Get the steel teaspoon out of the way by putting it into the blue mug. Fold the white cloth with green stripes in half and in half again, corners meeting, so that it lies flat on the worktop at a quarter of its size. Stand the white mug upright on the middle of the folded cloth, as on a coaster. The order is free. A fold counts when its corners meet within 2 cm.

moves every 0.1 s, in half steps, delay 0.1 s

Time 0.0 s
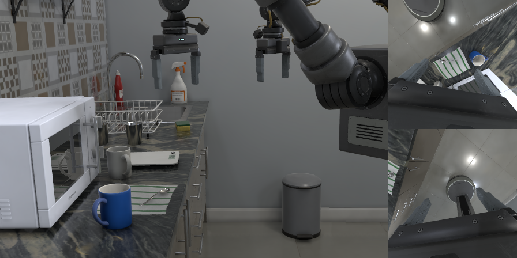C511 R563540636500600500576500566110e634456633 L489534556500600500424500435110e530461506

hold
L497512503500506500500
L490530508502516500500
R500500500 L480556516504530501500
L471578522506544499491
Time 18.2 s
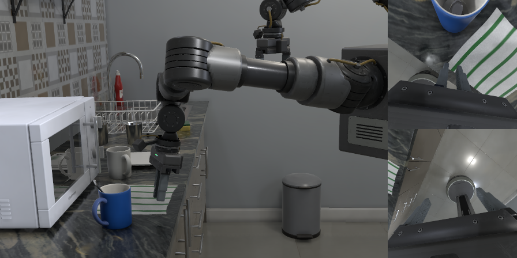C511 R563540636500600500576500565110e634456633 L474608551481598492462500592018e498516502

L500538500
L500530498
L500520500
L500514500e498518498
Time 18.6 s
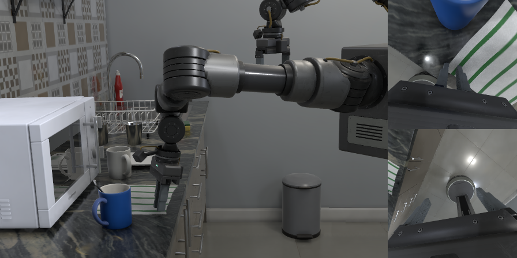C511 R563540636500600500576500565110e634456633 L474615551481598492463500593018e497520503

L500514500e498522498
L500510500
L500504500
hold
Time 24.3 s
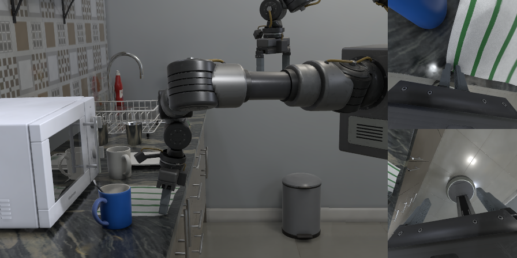C511 R563540636500600500576500565110e634456633 L476617551479598502509500600011e499526494

L498504498500500500497
hold
hold
hold
L500504498498498500495
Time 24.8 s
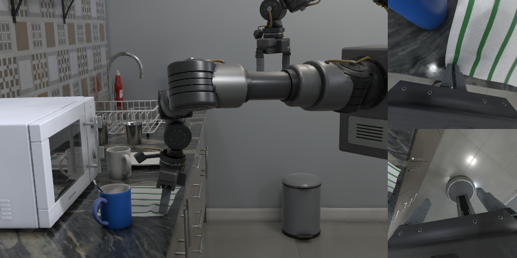C511 R563540636500600500576500565110e634456633 L476617551479598502510500600005e499526494

hold
hold
L500504498500500498500
hold
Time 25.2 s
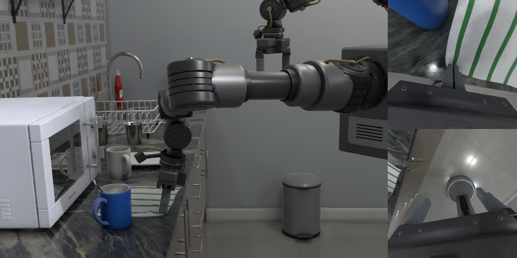C511 R563540636500600500576500565110e634456633 L476617551479598502509500600002e499526494

hold
hold
hold
L495488513496500501500
L488472528494500501500
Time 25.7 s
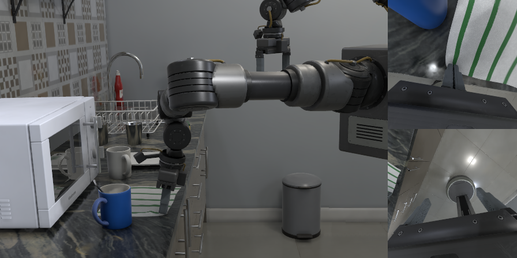C511 R563540636500600500576500565110e634456633 L476617551479598502509500600002e499526494

L479458549489500502500
L474456560487500501500
L473462568485500501500
L470472569485500501500
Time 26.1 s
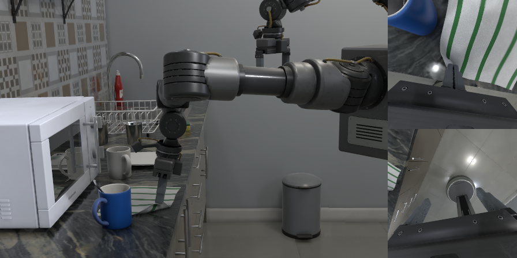C511 R563540636500600500576500565110e634456633 L473610558479598497509505599002e496521505

L468480571485500501500
L467486575485500503500
L469496575485500503500
L471504575485500503500e508488623
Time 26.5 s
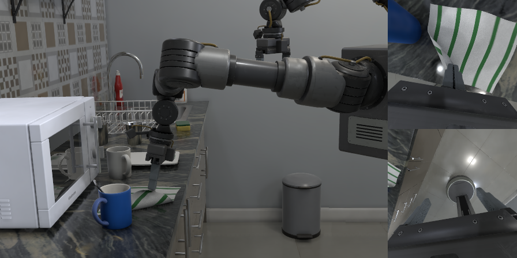C511 R563540636500600500576500565110e634456633 L467606571479597488509515598002e494517526

L471510575485500501500e517490629
L469510575485500503500e522502630
L469516573485500503500e528520625
L474516570485500503500e534530624
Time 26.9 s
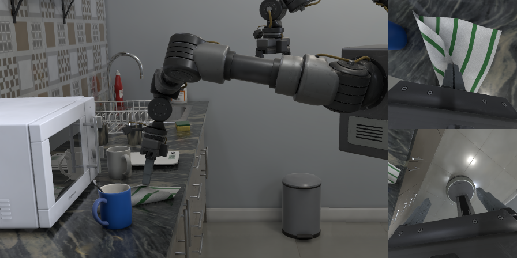C511 R563540636500600500576500565110e634456633 L461608585478595478509524597002e496516550

L497512569487500501500
L527502563491500502500
L555494547493502503500
L572488526e516472522
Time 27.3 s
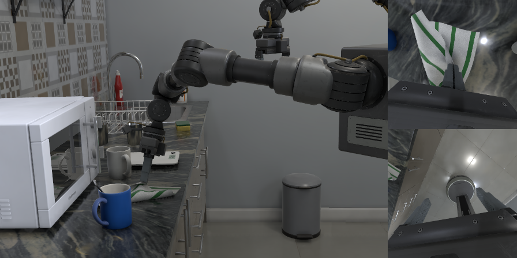C511 R563540636500600500576500565110e634456633 L460610598477593470508532594002e502520570

L581494506e506466499
L580500491e502466490
L569508485e500474490
L553506483
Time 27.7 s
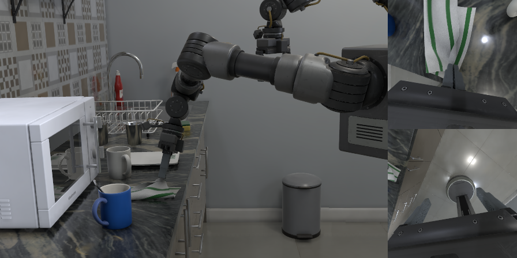C511 R563540636500600500576500565110e634456633 L474609601475592469509534594002e504515572

L531504488
hold
hold
hold
